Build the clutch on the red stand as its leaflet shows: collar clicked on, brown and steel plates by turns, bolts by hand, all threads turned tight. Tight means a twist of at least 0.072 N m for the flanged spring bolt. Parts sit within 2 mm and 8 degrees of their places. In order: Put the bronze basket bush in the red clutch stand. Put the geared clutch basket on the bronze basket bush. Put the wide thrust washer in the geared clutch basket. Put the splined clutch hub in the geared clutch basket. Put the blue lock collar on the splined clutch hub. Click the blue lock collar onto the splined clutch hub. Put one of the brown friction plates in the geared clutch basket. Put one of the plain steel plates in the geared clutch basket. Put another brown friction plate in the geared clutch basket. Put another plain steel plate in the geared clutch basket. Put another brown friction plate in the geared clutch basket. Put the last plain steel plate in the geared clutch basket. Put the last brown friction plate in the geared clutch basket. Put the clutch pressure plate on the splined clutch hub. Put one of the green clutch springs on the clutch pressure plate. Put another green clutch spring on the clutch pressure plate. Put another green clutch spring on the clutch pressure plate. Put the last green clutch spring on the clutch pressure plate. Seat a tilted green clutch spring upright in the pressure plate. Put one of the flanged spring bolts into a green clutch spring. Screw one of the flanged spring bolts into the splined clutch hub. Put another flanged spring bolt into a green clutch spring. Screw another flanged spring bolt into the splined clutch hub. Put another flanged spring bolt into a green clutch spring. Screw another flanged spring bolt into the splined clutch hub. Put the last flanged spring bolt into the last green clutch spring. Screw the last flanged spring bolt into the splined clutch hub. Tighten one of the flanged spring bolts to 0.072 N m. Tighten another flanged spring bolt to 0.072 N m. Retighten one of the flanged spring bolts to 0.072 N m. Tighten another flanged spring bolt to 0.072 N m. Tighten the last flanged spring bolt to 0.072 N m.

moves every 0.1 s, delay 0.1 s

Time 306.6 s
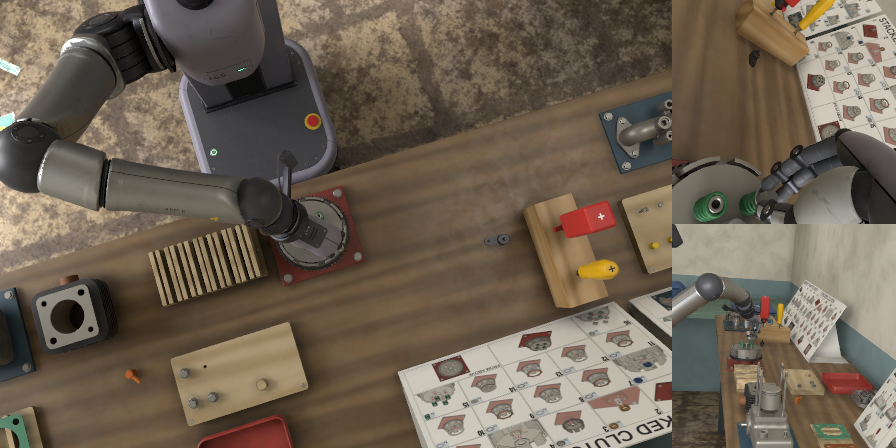C583 R494749273499600501585501448005t513530604i520547605m505548606r492535548e401686293

R500499500499568500500
R500499500499570500500e562477540
R500500500498571500500
R500500500499571500500e561503523
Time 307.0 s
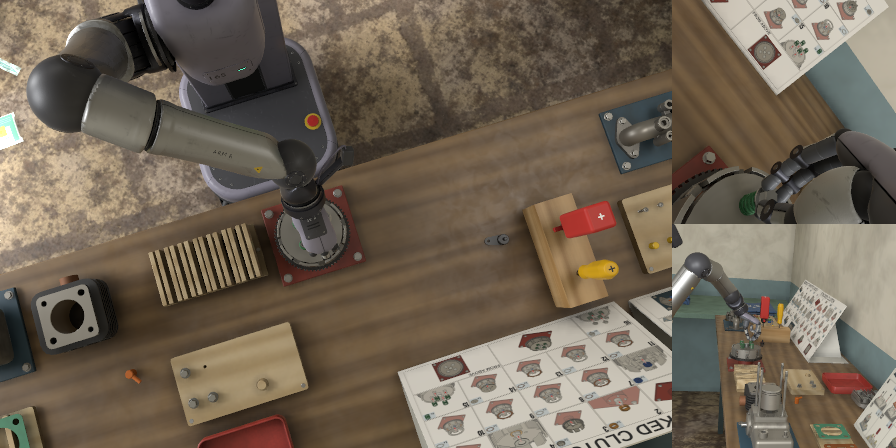C583 R494749273500600501522501403005t513530604i520547605m505548606r492536547e419672309

R501499500499571501500
R501499501500571501500e552524501
R502500502500571500500e543533485
R501500502500561500500t501513496i499495499m500492496e530536476
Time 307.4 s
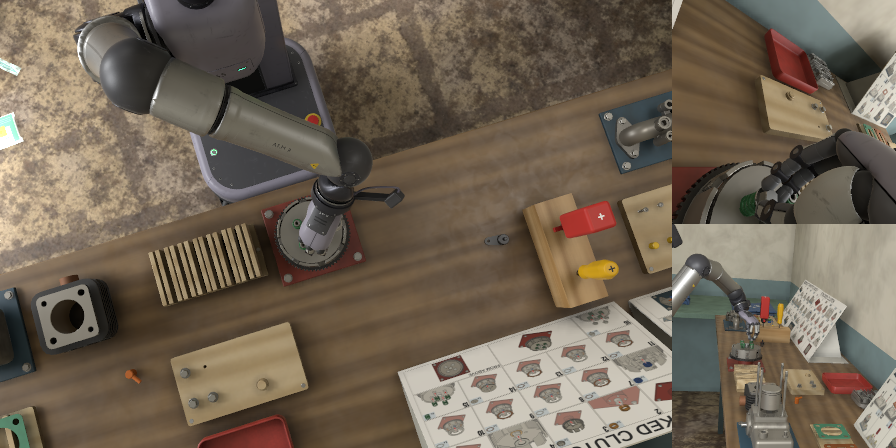C583 R494749273501600501442501418005t513530604i520547605m505548606r492536547e439675315

R500500501499542501500t501506498i499499500m500497498r500499503
R500500501500512501500t500498500i500504500m500503499r500499506
R500499501500477501500t500495500i500506500m500506499r500499506e486491498
R500499501500450500500t500494500i500506500m501506499r500499505
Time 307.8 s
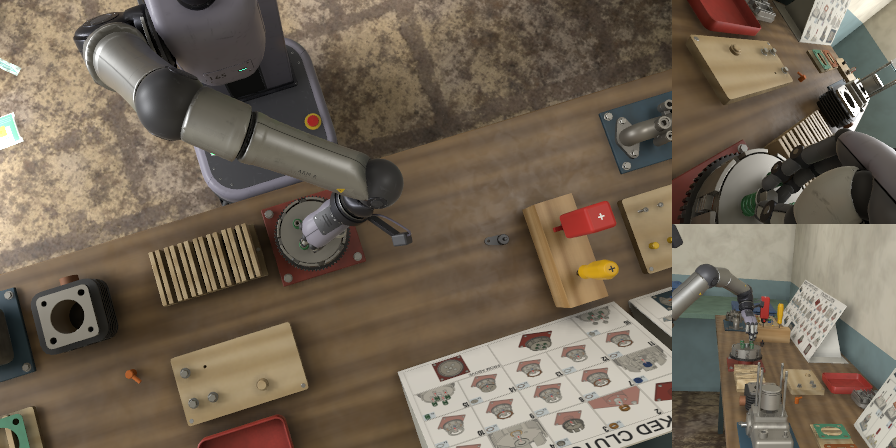C583 R494749273500600500414500448008t513529604i520550605m505550605r492534551e446684310

R499499501500436500500t500495500r500499504e455476496
R499499501500431500500t500498500
R500499501500430500500e442488486
R501499501500430500500t500501500m500499500
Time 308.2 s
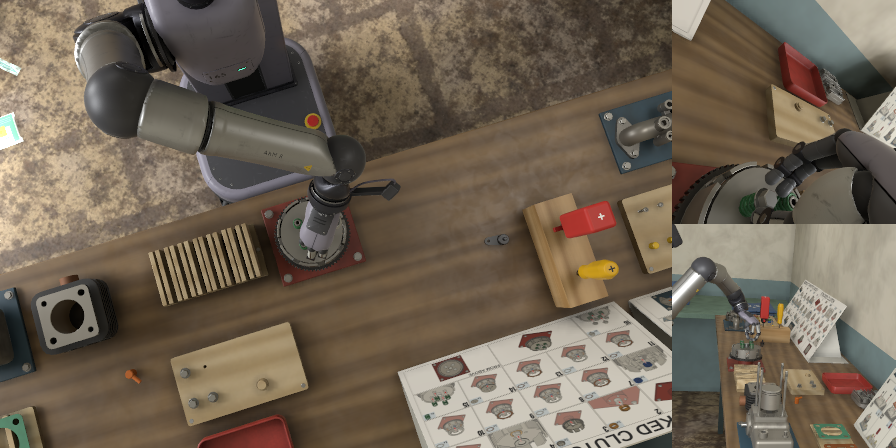C583 R494749273500600501471501404018t513524604i520554605m506555605r492533555e434677308

R500499502500430500500e438508475
R500499502500430499500
R500500501500431499500
R500500500500434499500e450540466
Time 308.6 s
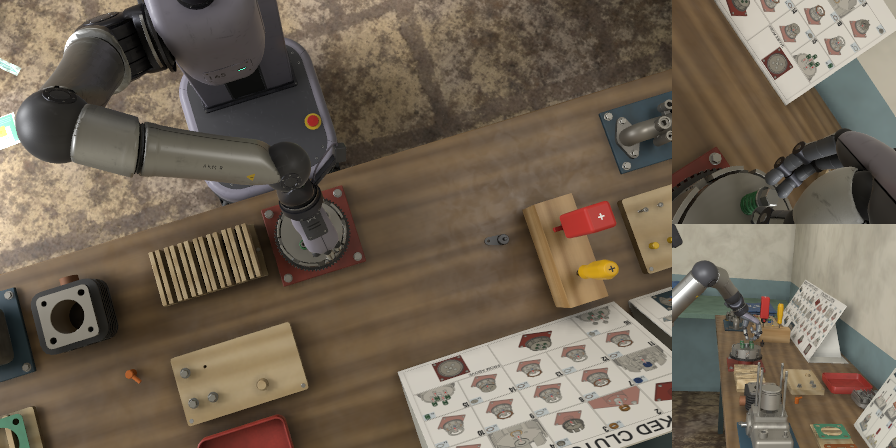C583 R494749274499600501552501415017t513525604i520555605m506554605r492533556e413678301

R500500499500436499500e460553462
R500499498500438499500
R500500498500438499500e486559468
R500500499500437500500
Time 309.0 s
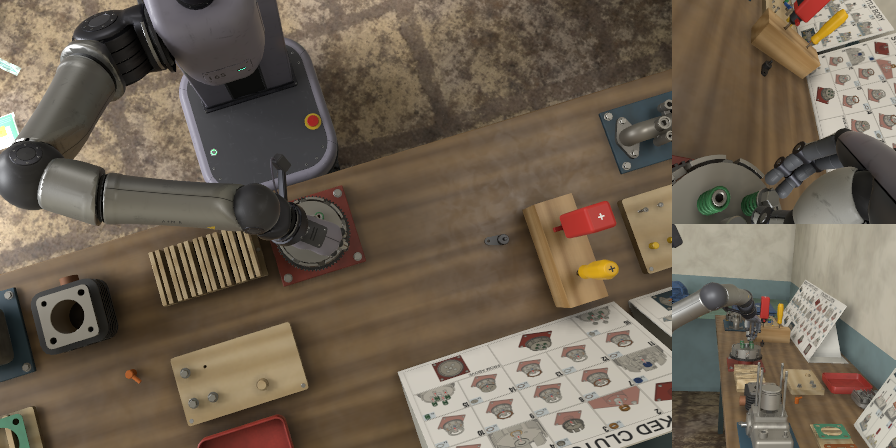C583 R494749274499600501597501475017t513525604i520555605m506554605r492533556e399693288

R500500500500435500500e518550477
R501500500500432499500
R501500501500430499500
R501500501500429499500
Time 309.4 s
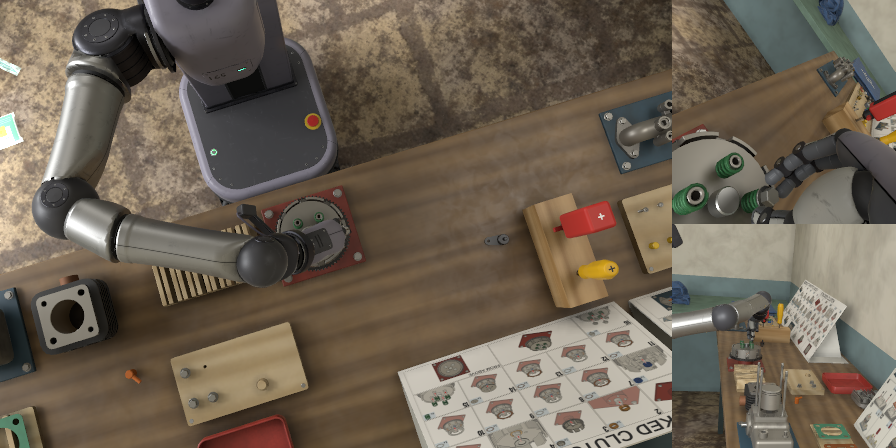C583 R494749273499600500587501549017t513525604i520555605m506554605r492533556e403710280

R501499502500429499500e566514500
R501500502500430500500t500502500i500498500m500498500
R501500502500446500500t500504500i500495500m500496500
R501499502500466501500t500504500
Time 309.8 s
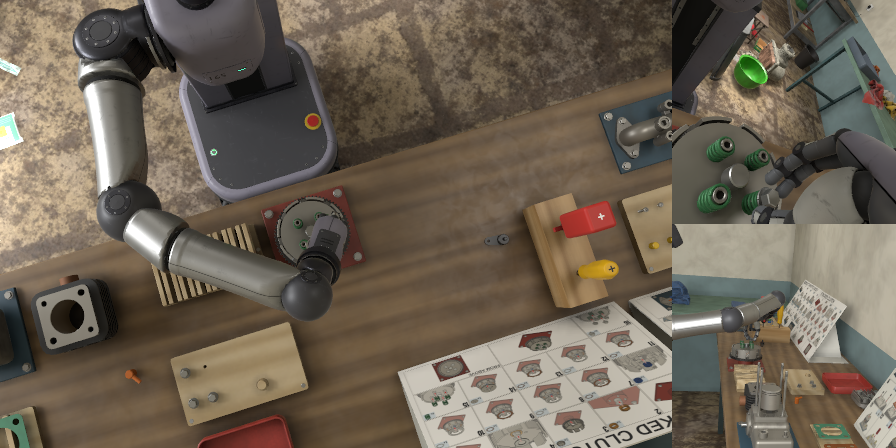C583 R494749273501600500522500598015t513525604i520554605m506553605r492533556e423716280

R500499502499484501500t500504500i500495500m500496500
Rt500504500i500495500m500496500
Rt500499500i500495500m499500500
Ri500494500
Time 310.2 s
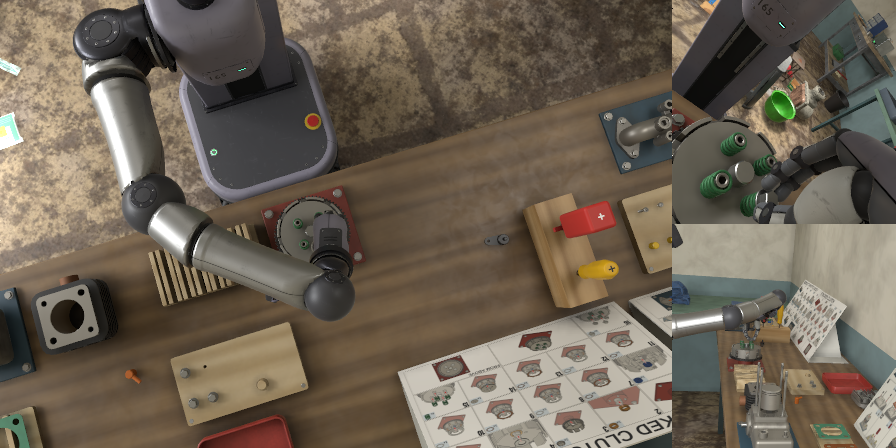C583 R494749273500600500501500600008t513528605i520548606m506550606r492533556e432716282

Rt500503499m500498499
Rt501509498i499497499m500496499r500500499
R500499500500509500500r500500497
R500500500500530500500t501510497i498498498m500495498
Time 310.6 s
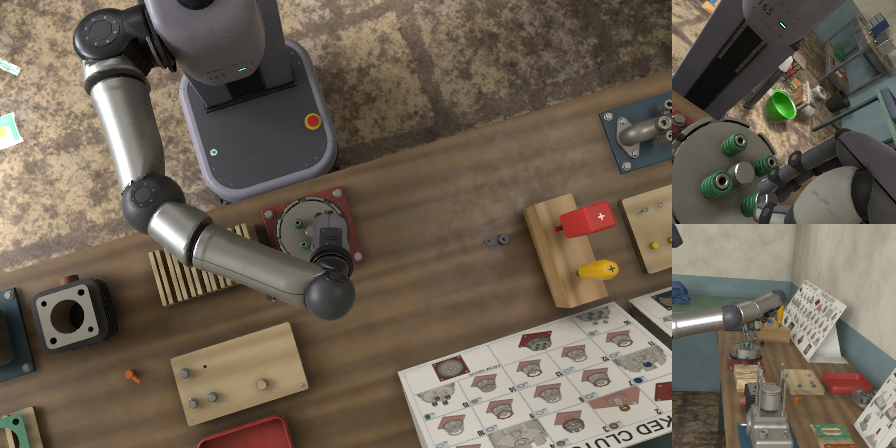C583 R494749273500600500501500600006t513528605i521545606m505550605r492533555e432716282

R500500500500551500500t501510497i499497498m500494497
R500499501500564500500t501511497i499495498m499493497r500500498
R500499501500569500500t501511496i499494497m499491496r500500498
R500499501500571499500t501514495m499492496r500500498e439481505
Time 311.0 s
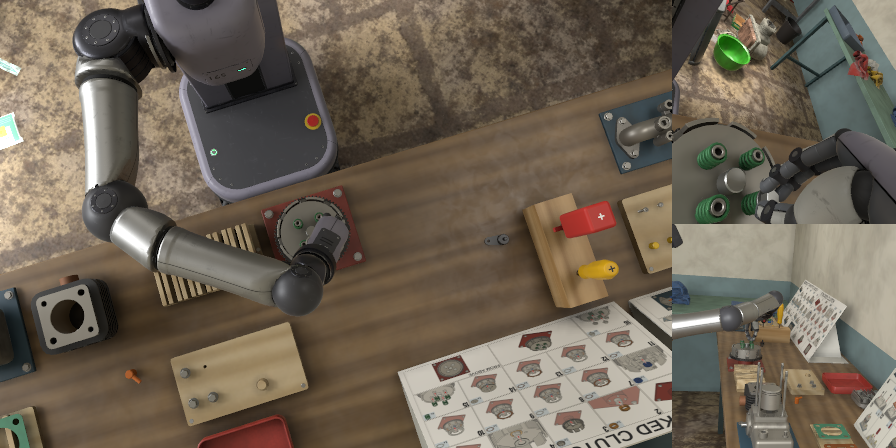C583 R494749273499600499556501583005t512530604i520545605m505551606r492533552e419714279

R500499501500570499500r500500498
R500499501500569498500i498494498r500500498
R500499501500567498500r500500498e477450525
R501499501500565498500r500501498
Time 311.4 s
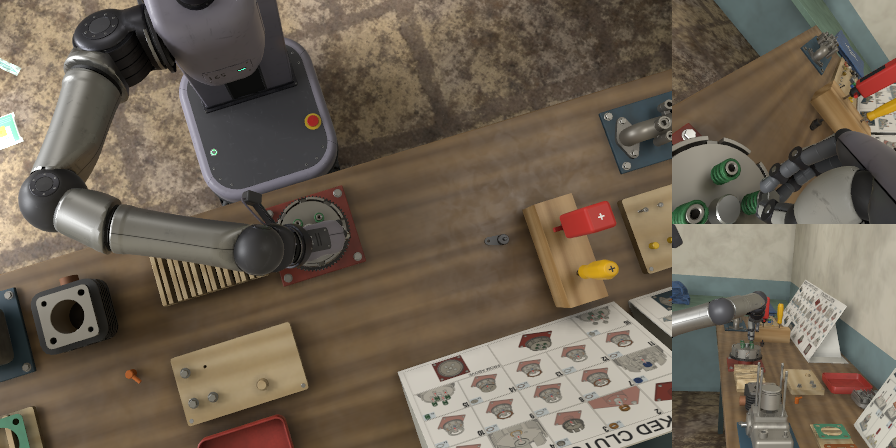C583 R494749273498600499599502514005t512531604i521545605m505551606r492533550e401705282

R501499501500563498500
R500499501500562499500
R500499501500563499500
R500499500500566499500t502513495r500501499
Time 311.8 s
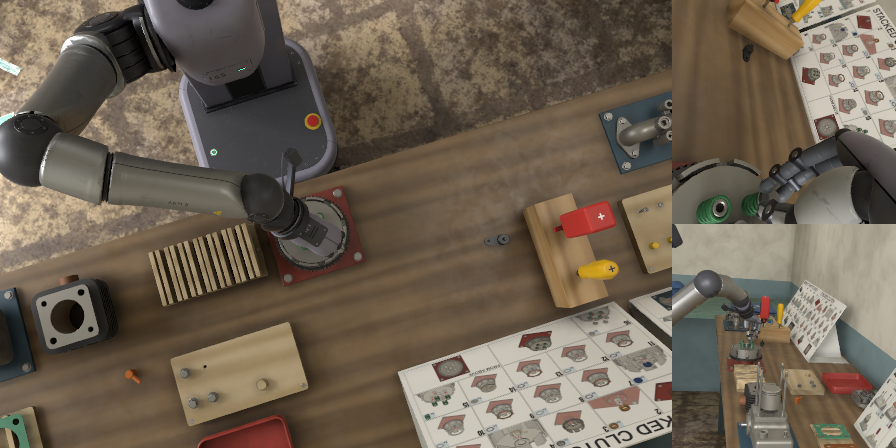C583 R494749274499600500582501443005t512531604i520545605m505551606r492534548e403684294

R500500499500568499500e559469546
R500500499500570500500
R500500500500571500500e562497529
R500500501499571500500
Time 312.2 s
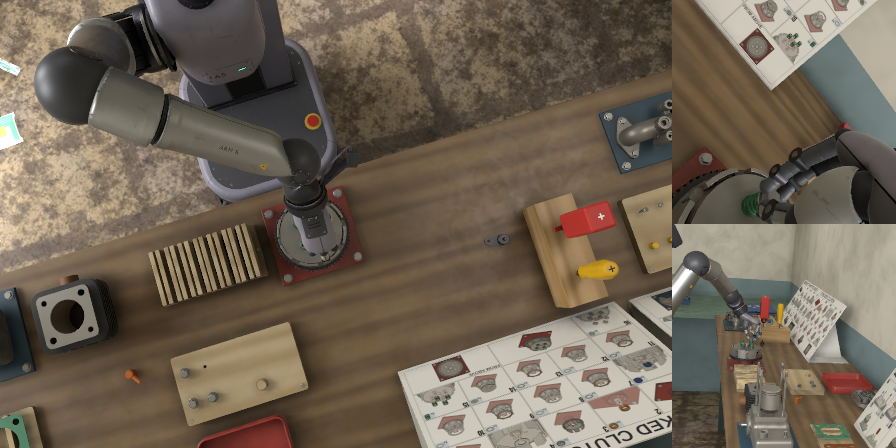C583 R494749273500600501516501401004t512531604i520545605m505551606r492535547e421671311

R500500501499570500500e554517508
R500500501500570500500e546528491
R500500501500569500500t502512496i498495498m500492497r499501500e535537475
R499500501500555501500t501505499i499498499m500496499r500501500e524534474
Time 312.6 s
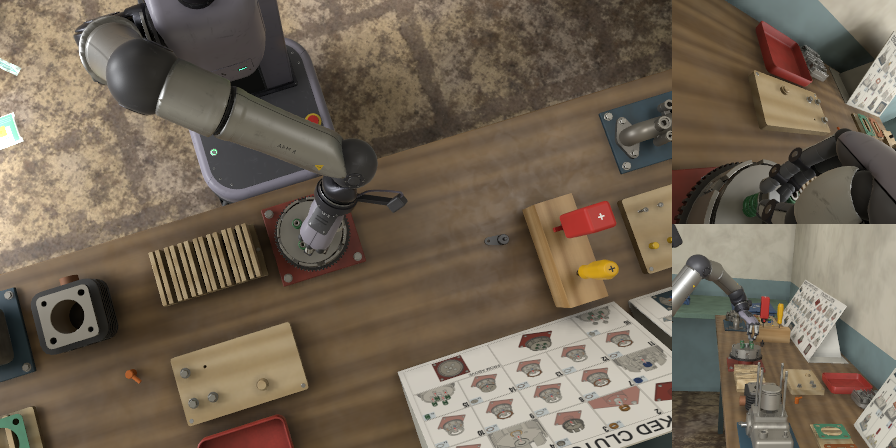C583 R494749273501600500437501423004t512531604i520545605m505551606r492535547e440676315

R499500502500534501500t500499500i500501500m500501500r500499500
R499500502500500501500t500498500i500502500m500502500r501499500
R499500501500467500500t500497500i500503500m500504500e479487499
R499500501500444500500t500496500i500504500m500505500
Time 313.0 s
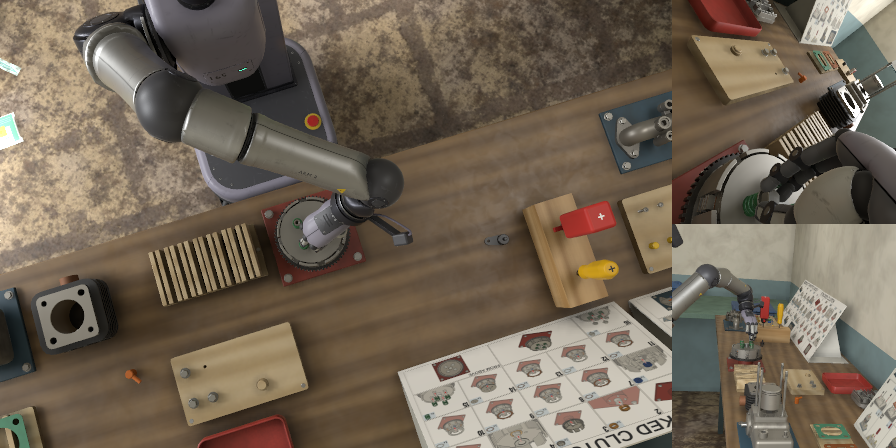C583 R494749273500600500416500446008t512529604i520547605m504552606r492535547e446684309

R499499501500433500500i500504500m500502500e452477495
R500499501500430500500
R500499501500429500500e441490484
R500499502500429500500i500503500r500500502
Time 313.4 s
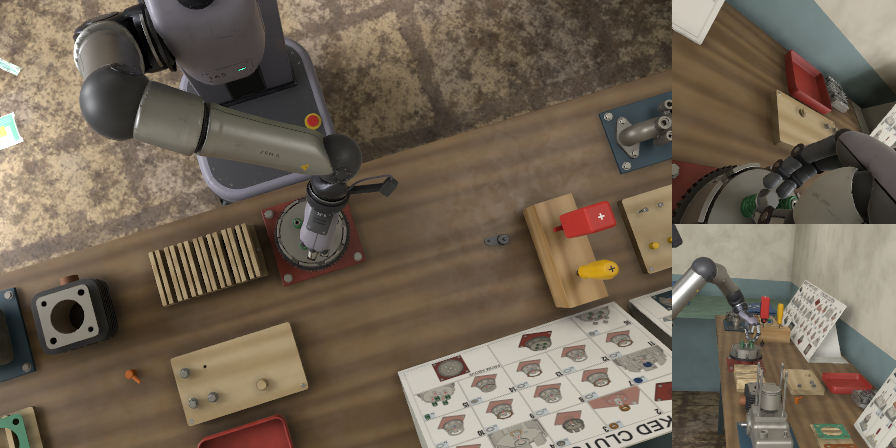C583 R494749273500600500477500403015t512525604i520551605m504555606r492535547e432677308

R500499502500430500500i500503500r499499505e437511474
R500499502500431500500m501500500
R500499501500432499500r499499505
R500499500500434499500t500499500r500500504e452544465
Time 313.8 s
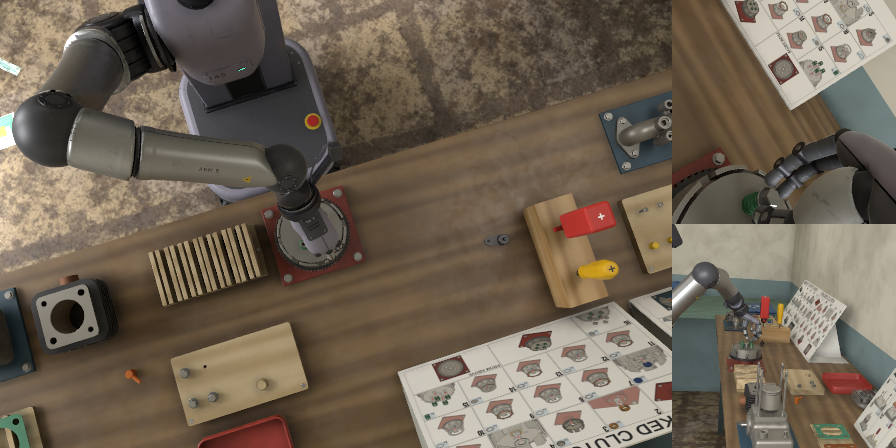C583 R494749274499600501557501418016t512525604i520554605m505555606r492534552e412679300

R500499499500436499500r500500503e462556462
R500500498500438499500
R500500498500438499500
R500500499500437500500e507553475
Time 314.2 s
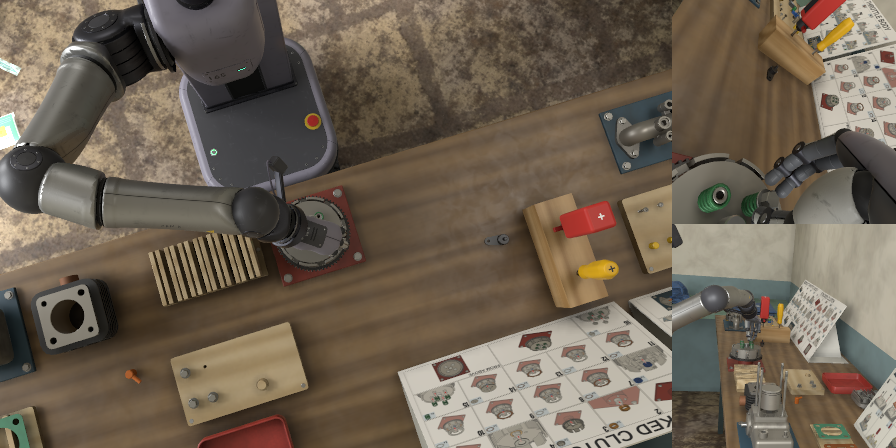C583 R494749274499600500598501480017t512524604i520554605m505555606r491534555e398695287

R501500500500434500500
R501500500500431500500
R501500501501429499500e550529489
R501500502501429499500
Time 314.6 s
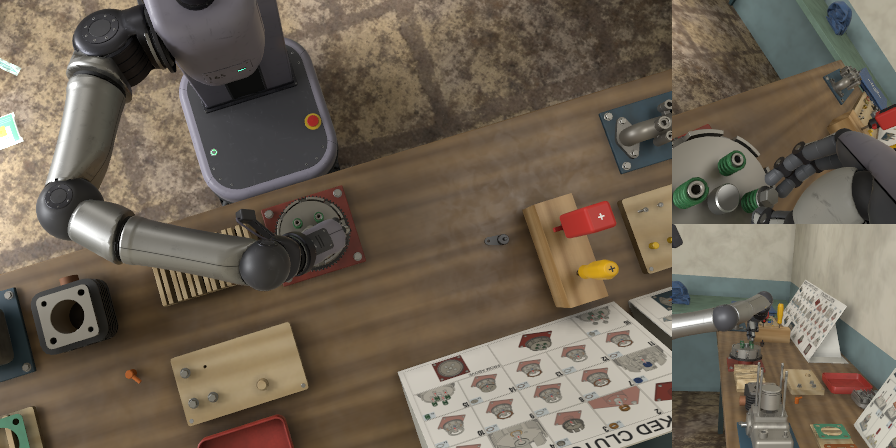C583 R494749273499600499584502555017t512524604i520554605m505554606r491534555e404711280

R501500502500429499500
R501500502500434500500t500504500i500496500m500494499
R501499502500452500500
R501499502500472501500t500504500i500496500m500494500
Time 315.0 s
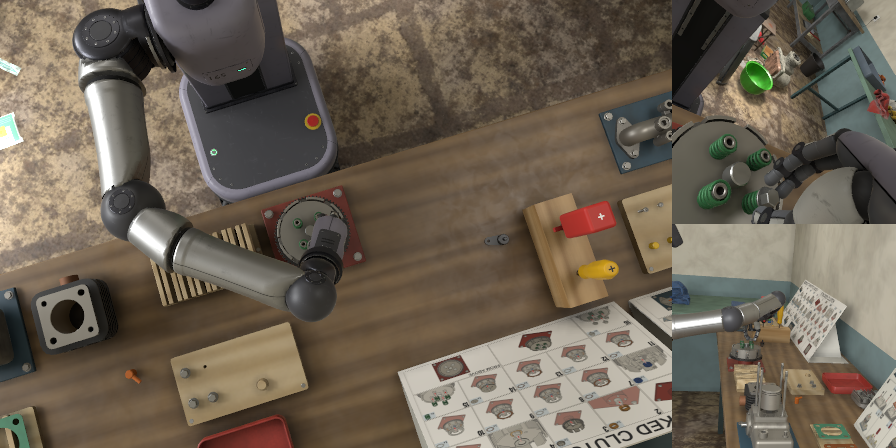C583 R494750273501600500518499598014t512526604i520552605m505552605r491534555e425716280

R500499501499488501500t500504500i500495500m500495500
Rt500499500m500501500
Ri500495500
Rt500504499i499499499m500497499
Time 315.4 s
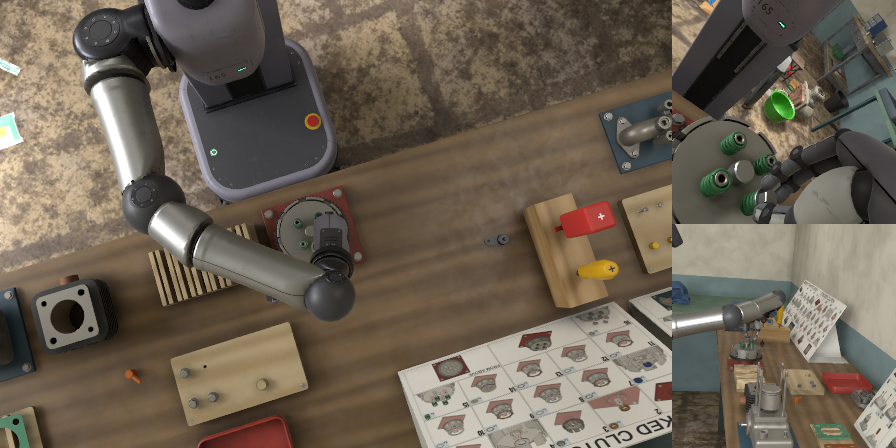C583 R494749273500600500501500600009t512527605i521548606m505549606r491534555e432716282

Rt501509498i499497499m500494499r500500499
Rt501510497i499497498m499494498r500500497
Rt501510497m499493497
R500500500499514500500t501510497
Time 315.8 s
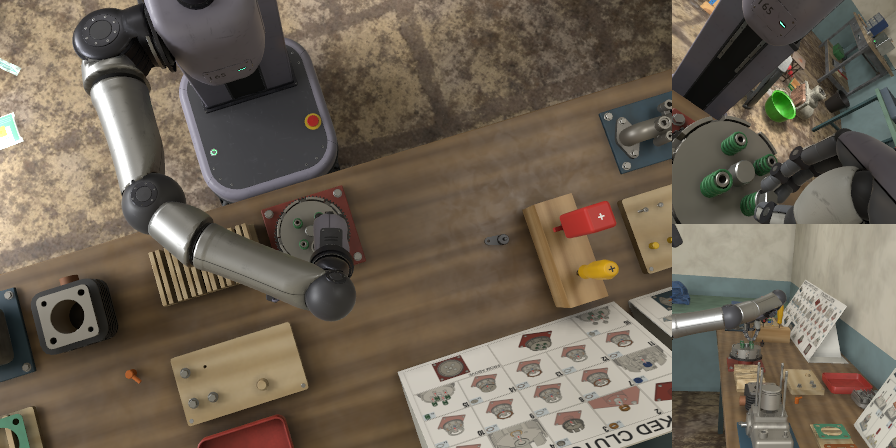C583 R494749273500600500501500600006t513529604i520547605m505549606r491534553e432716282

R500500500499537500500i499497499r500500498
R499499500500556500500r500500498
R499499501500567500500t501511497i499496499m500493497r500500498e435493493
R499499501501570499500t501512496m500492497r500500498
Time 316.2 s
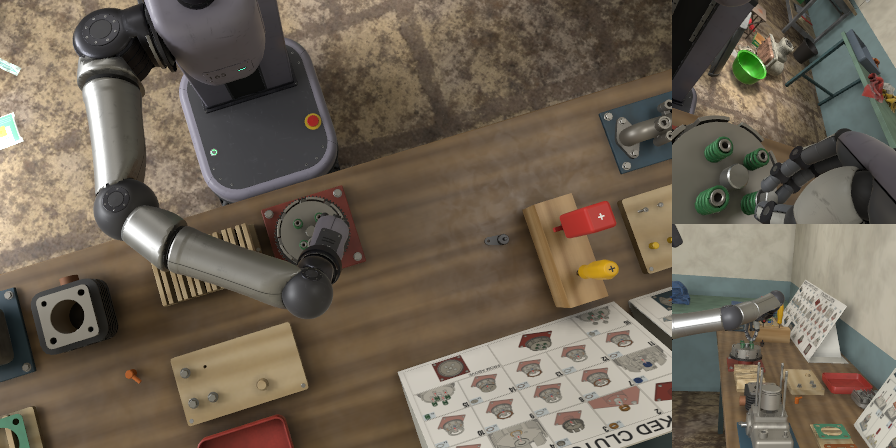C583 R494749273499600499543501590006t513529604i520547605m505549606r491534551e423715280

R500499501501571499500t501514495i498495498m500491496r500501498
R500500501501570499500r500501498
R500500502500568499500i498494498r500501498e466459520
R500500502500566499500
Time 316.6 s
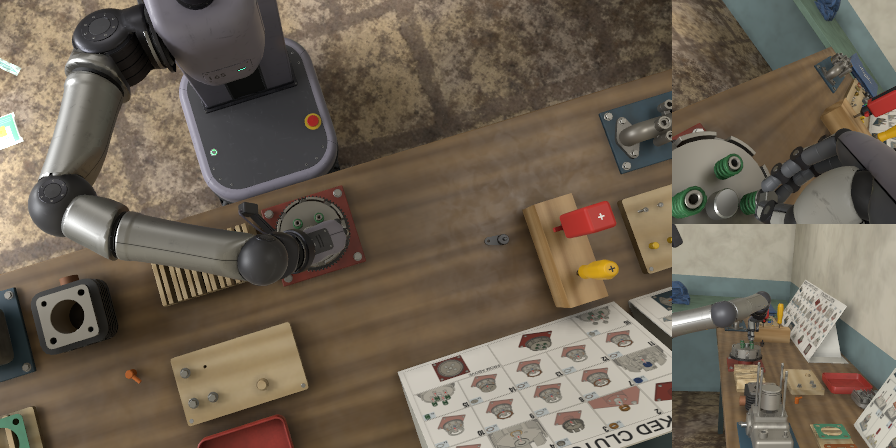C583 R494749273498600500596502528006t513530604i519547605m505549606r491535549e403708281

R500500502500564498500e500437536
R500500502500563499500
R500500502500563499500
R500500501500564500500e546446551
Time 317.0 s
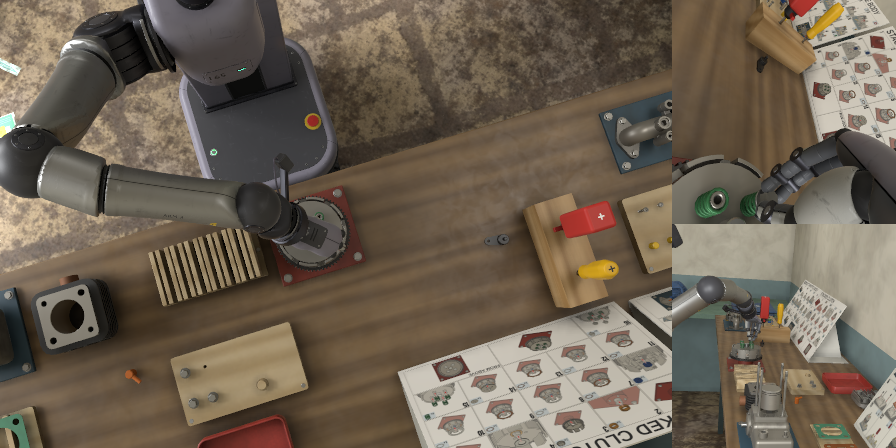C583 R494749273499600501589501454006t512529604i519547605m505549606r491535548e401688291

R499500500500566500500
R499500500499569500500e560474543
R499500500499571500500
R500500500499571500500
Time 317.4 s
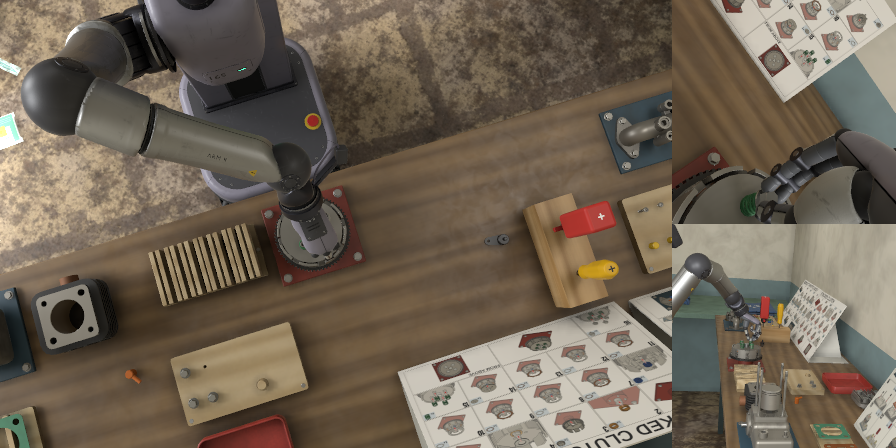C583 R494749273500600501531501405006t512529604i520547605m505549606r491535547e417673308

R500500501499571501500e560509519
R501500501500571501500e553521503
R501500501500570500500e544531486
R501500501500567500500t501510497i499495498m500493497r500501499e535537476
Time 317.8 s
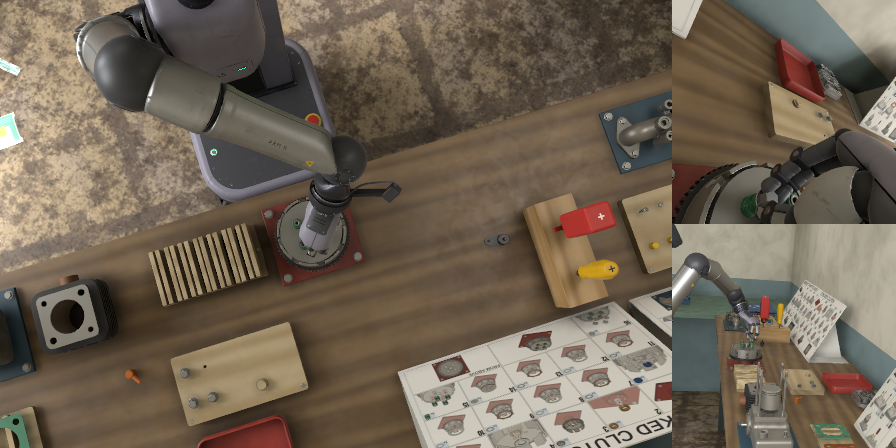C583 R494749273501600501449501414006t512529604i520546605m505549606r491535547e437674316

R500500502500550501500t500503499i500498499m500497499r500501500e523531478
R500500502500526501500t500499500i500501500m500501500r500499500
R500500501500490501500t500498500i500503500m500502500r500499501e492499494
R500500501500459500500t501497500i500504500m500504500
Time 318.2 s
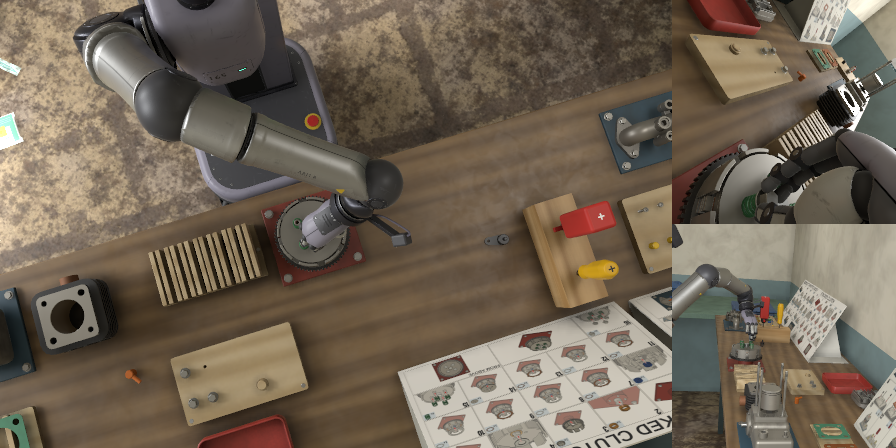C583 R494749273500600500413500451008t512528604i520547605m505550606r491535547e446684309

R499500501500440500500t500496500i500504500m500505500e459478497
R500499501500432500500
R500499501500430500500t500498500e444485488
R501499501500430500500t501500500i500503500r500499503
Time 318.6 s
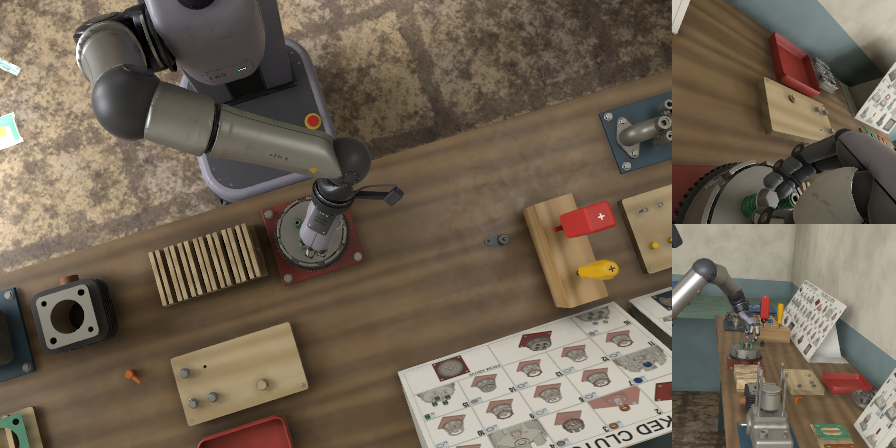C583 R494750273500600501463500407016t512524604i520551605m505554606r491535548e435678308

R500499501500430499500r500499505e438503477
R500499502500430499500
R500500502500431499500r500500505e440526469
R500500501500432500500r500500503
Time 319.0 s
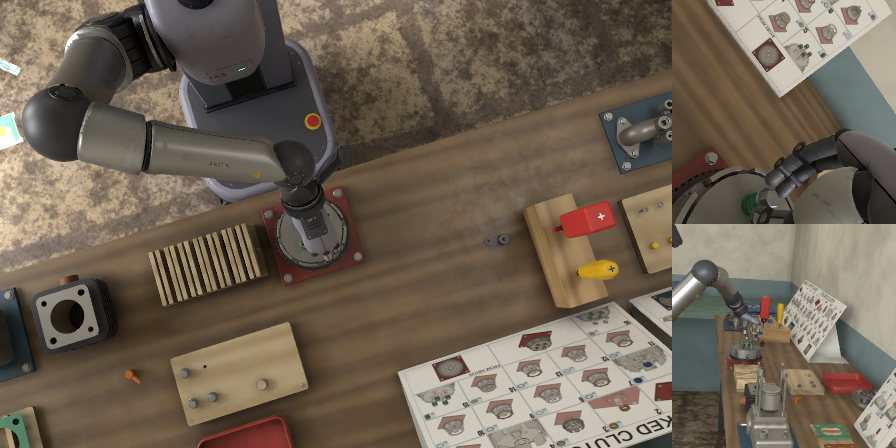C583 R494750274500600501545501411017t513524604i520554605m505555606r491534552e415677301

R500500499499435500500
R500499498499437499500r500500501e468553466
R500499498500439499500
R500500498500438500500
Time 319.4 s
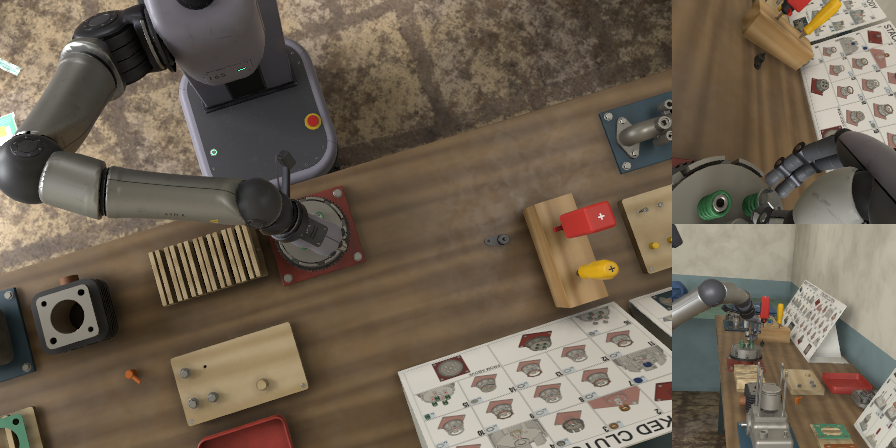C583 R494749274499600500595501468017t513525604i520554605m505555606r491534555e400691290

R500500499500436500500
R501500501500433500500e527546479
R501500501501430499500
R501500501501429499500
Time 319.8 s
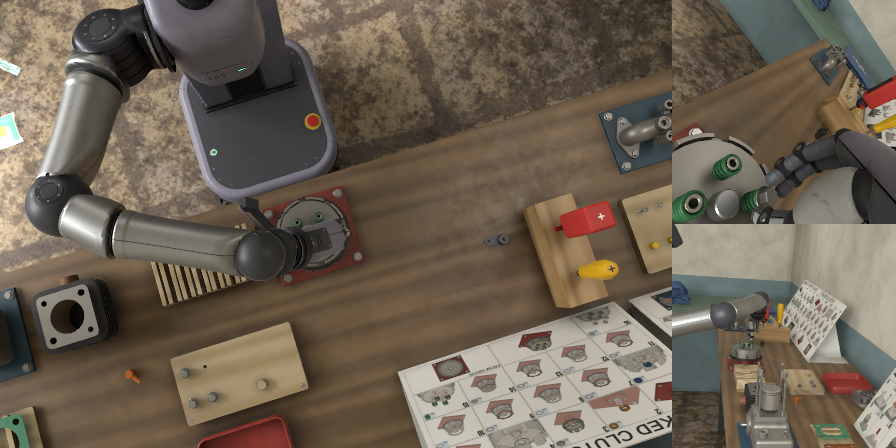C583 R494749273498600499591502542017t513525604i520554605m505555606r491534555e402708281

R501500501501429499500
R501500502500429500500e569511505
R501499503500438500500t500505500i500496500m500494499
R501499502500458501500
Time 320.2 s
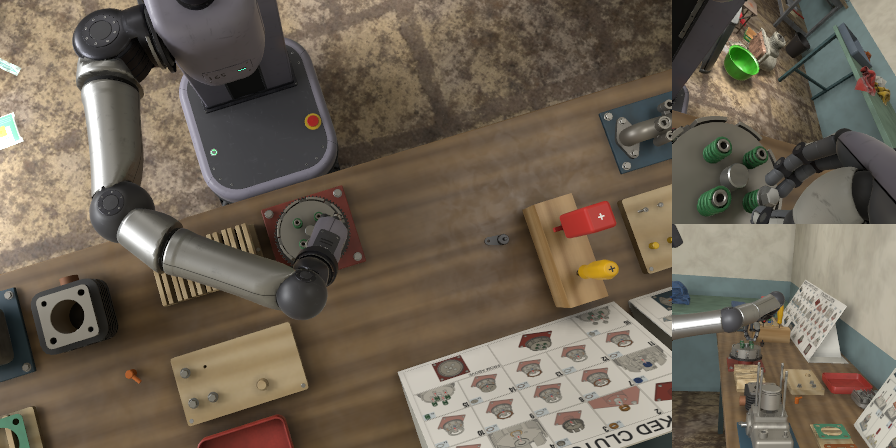C583 R494750273500600500529500596017t513525604i520554605m505555606r491534555e421716279

R500499502499477501500i500495500m500494499
Ri500495500m500495500
Rt500499500i500495500m499500500
Ri500495500m500501500
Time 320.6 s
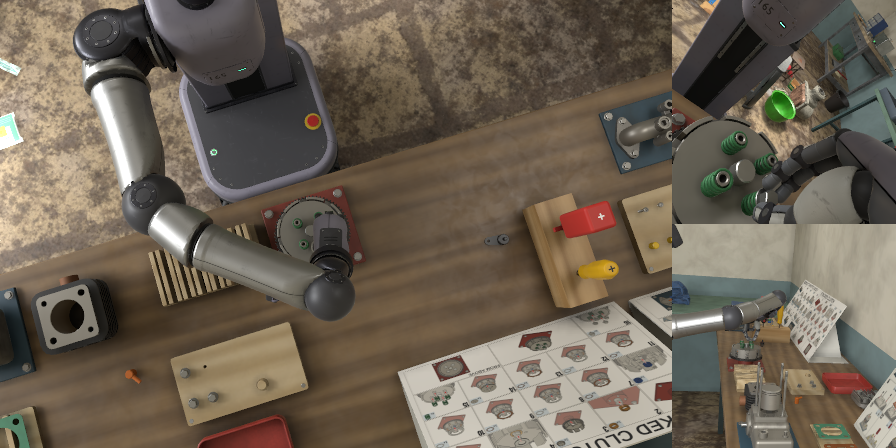C583 R494750273500600500501500600009t513528605i520549606m505549606r491534555e432717282

Rt500504499i500499499m500498499
Rt501510497i499498498m500495498r500500499
R500500500500503500500t500508498r500500497
R500500500500521500500t501509498i499497499
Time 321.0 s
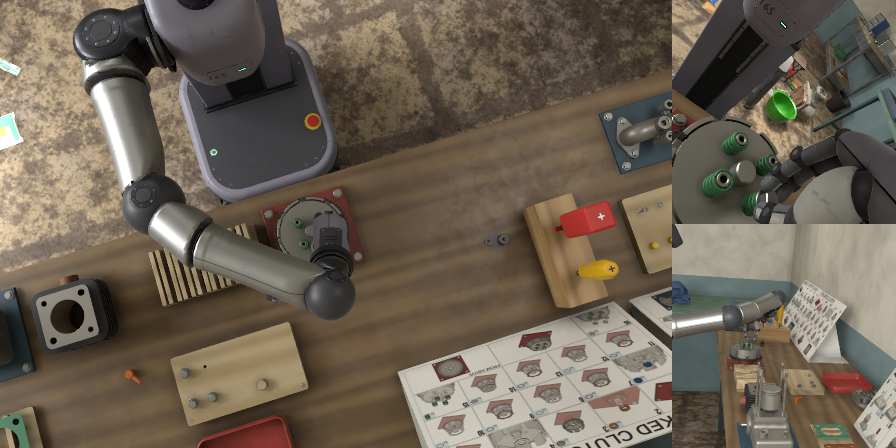C583 R494750273500600500501500600007t513529604i520547605m505549606r491534555e432716282

R500500500500544500500t501509497m500494497
R500499500500561500500t501511497i499496499r500500498
R499499501500568500500t501512496i499495498m500493497r500500498
R500499501500570499500t501513496m499492497r500500498
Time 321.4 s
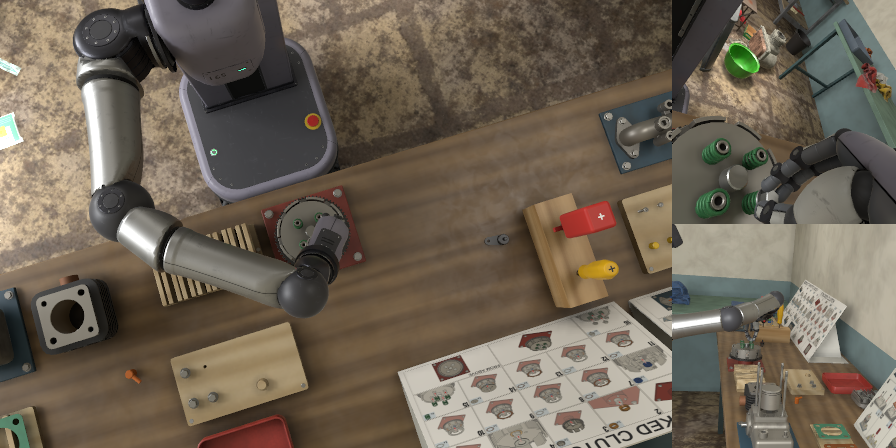C583 R494750273499600499549501587006t513529604i520547605m505550605r491534552e421715279

R500499501500570499500t501514495i499494498m499491496r500500498e443474510
R500499501500570499500r500500498
R500499502501568498500r500501498
R500499502501566498500r500501498
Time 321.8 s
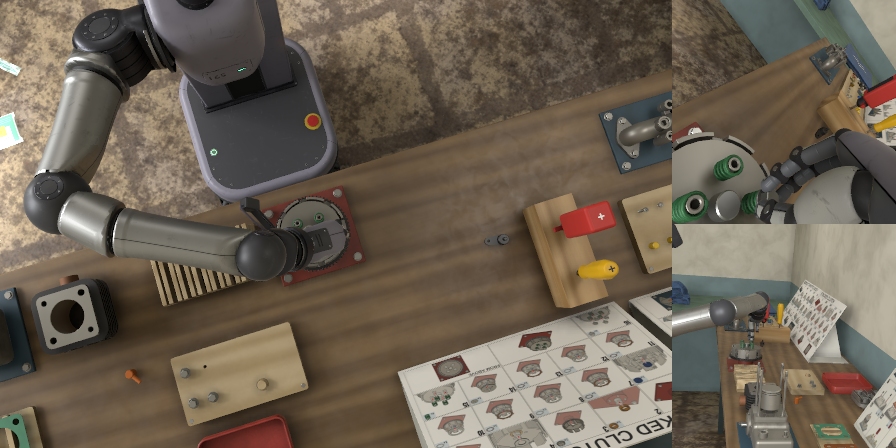C583 R494750273498600499597502522005t513530604i520546605m505550606r492534549e402706281

R500499502500563498500
R500500502500562499500e526432548
R500500501500563500500r500501499
R500500500500565500500e552450553
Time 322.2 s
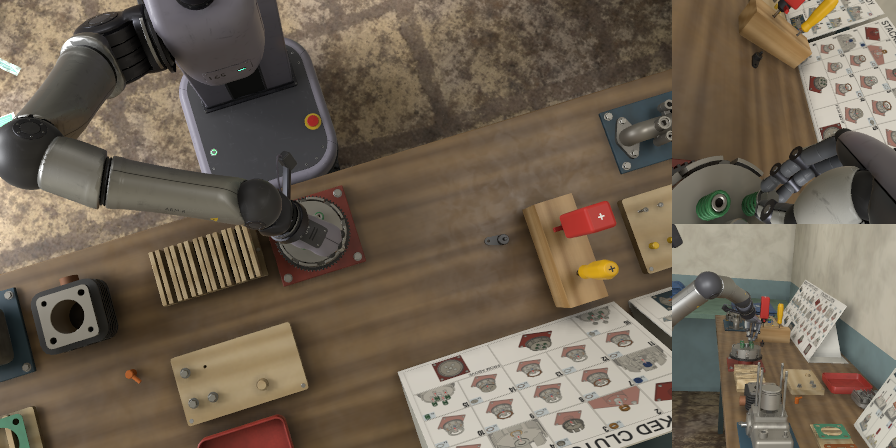C583 R494750273499600501586501450005t513530604i520546605m505550605r491535548e402685294

R500500500499568500500
R500500500499570500500e562479543
R500500500499571500500
R500500500499571501500e561504525
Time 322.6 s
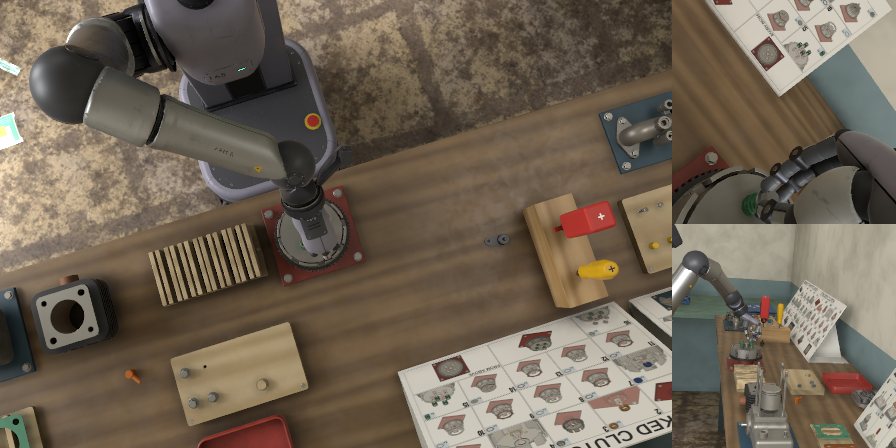C583 R494750273500600502524501403005t513530604i520546605m505550605r491536547e420671311

R500500501499571501500e554517507
R500500501499570501500e546527491
R500500501500570500500e538535478
R500500501500563500500t501508498i499497499m500495498e530537474
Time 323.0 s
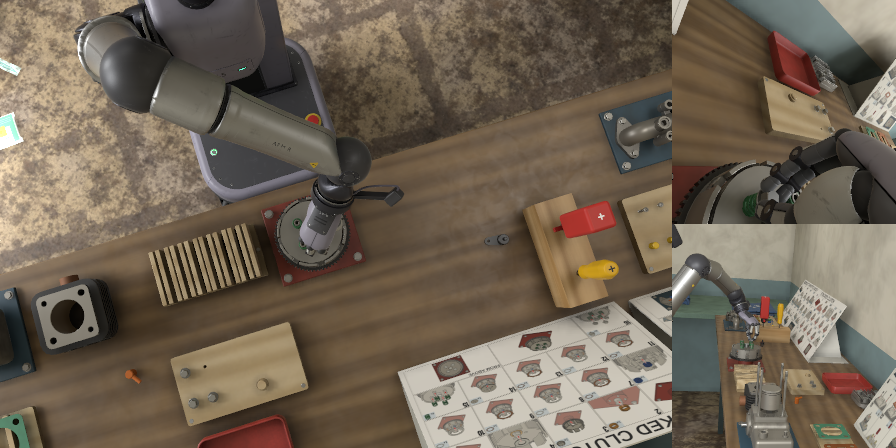C583 R494750273501600500444501417005t513530604i520546605m505550605r491536547e439675316

R500500502500544501500t500501500i500499500m500499500
R500500501500516501500t500499500i500501500m500501500
R500500501500480501500t500498500i500503500m500503500e488493498
R499500501500453500500t500497500i500504500m500504500
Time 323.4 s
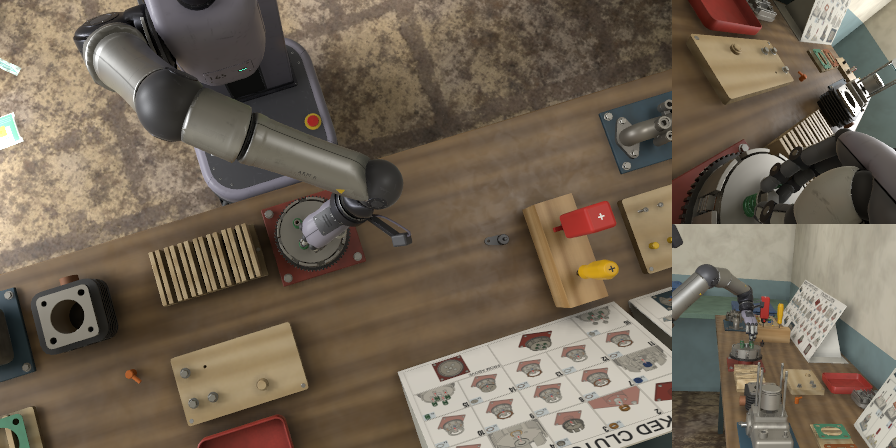C583 R494750273500600500414500449007t513528605i520547605m505550605r491536547e446684310

R499500501500436500500t500497500i500504500m500505500e457476497
R500499501500431500500t500497500i500503500m500503500
R500499502500430500500t500498499m500501500e444487487
R500499502500430500500
